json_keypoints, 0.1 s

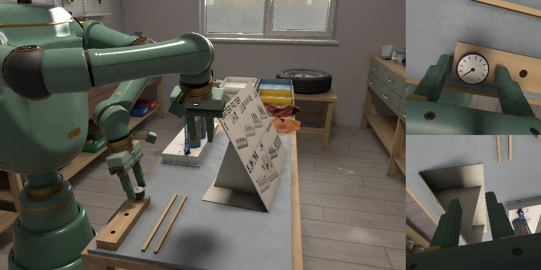R 595 -153 252, 0 34 -94, -100 0 0, 30. L 404 -123 67, 26 0 -97, -1 -100 0, 56. Base. Camera 773 -874 539, -22 91 -36, 97 23 0
{"right": {"points": [595.5, -193.5, 364.8, 620.4, -152.6, 252.0, 570.4, -152.7, 252.0]}, "left": {"points": [373.3, -123.3, 182.9, 403.9, -161.4, 66.8, 404.3, -85.3, 66.9]}, "base": [0.0, 0.0, 0.000]}

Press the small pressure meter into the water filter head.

{"right": {"points": [595.3, -193.5, 364.9, 620.3, -152.7, 252.1, 570.2, -152.7, 252.1]}, "left": {"points": [373.2, -123.1, 174.3, 403.9, -161.4, 58.4, 404.5, -85.4, 58.3]}, "base": [0.0, -0.1, 0.000]}
